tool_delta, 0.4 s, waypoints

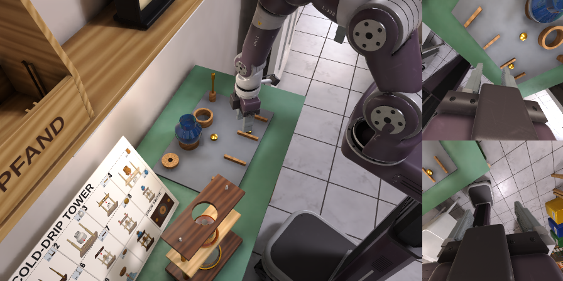R 448 625 939, 0 100 0, 67 0 74, 94. L 112 767 671, 2 100 -3, -27 4 96, 44. Base. Camera 959, 1 79 61, 100 -1 0

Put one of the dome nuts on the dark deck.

R500500500 L468559551498500450500 B500500500
